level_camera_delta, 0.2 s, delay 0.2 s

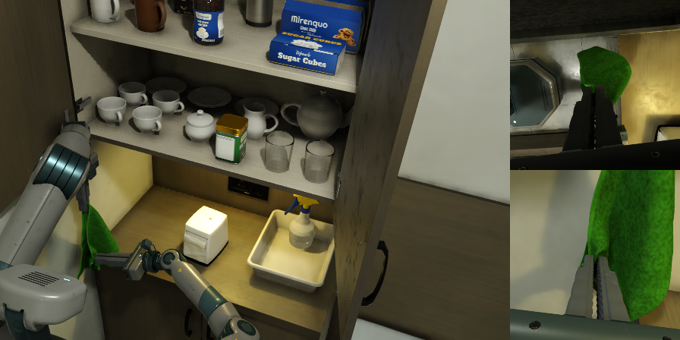R -418 1210 1185, -95 22 22, 23 1 97, 6. L -455 1019 1216, -2 100 0, 28 1 96, 3. Camera 1313, 4 57 82, 100 -7 0

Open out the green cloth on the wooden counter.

R497502503502501503499 L499496500500499501501
